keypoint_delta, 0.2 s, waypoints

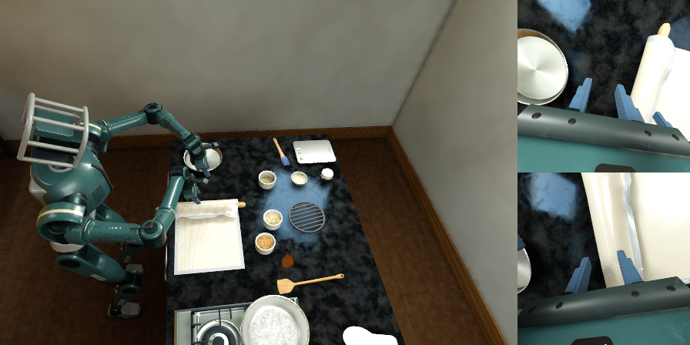R -175 1353 949, 29 95 11, 15 7 -99, 45. L -140 1304 1071, 28 96 7, 14 3 -99, 40. Base. Camera 1452, 6 77 63, 100 -8 0

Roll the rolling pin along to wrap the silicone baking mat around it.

R518500524500505488499498488 L486492540490503494490505494 B500500500
